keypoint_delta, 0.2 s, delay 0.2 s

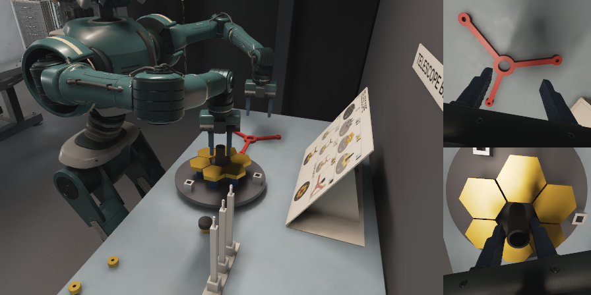R 1 462 786, 1 100 -2, 100 -1 -3, 37. L 145 471 1086, -1 100 0, 99 0 -16, 69. Base. Camera 1382, 1 50 87, 100 -1 0

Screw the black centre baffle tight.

R499500500511501466492501532 L500500500 B500500500
